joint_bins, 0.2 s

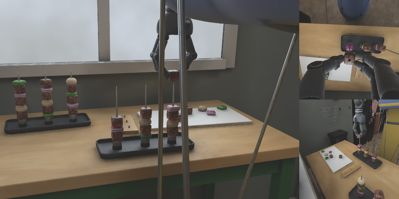R joints 92 32 -112 116 -70 -8 89, 630 -109 242, 0 0 -100, 11 99 0, 26, tips 0 -24 176, 15 25 178, -15 24 178. Torso joints 945. Camera -246 346 414, 89 -38 -26, -39 -92 2

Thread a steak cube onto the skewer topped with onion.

127 128 128 131 128 126 130 20 128 128 128 128 128 128 128 128 128 128
